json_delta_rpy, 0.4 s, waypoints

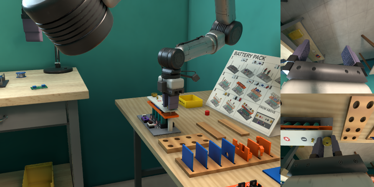R 184 -185 115, 0 0 -100, -66 75 0, 24. L 442 193 394, 0 0 -100, 0 100 0, 94. Base. Camera 56 836 439, 22 -94 -26, -97 -23 -1

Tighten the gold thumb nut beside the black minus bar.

{"right": {"position": {"x": -0.3, "y": -0.1, "z": 0.1}, "rotation": {"roll": 0.0, "pitch": 0.0, "yaw": -29.7}, "grip": 0.00}, "left": {"position": {"x": -0.2, "y": 0.1, "z": -0.1}}}
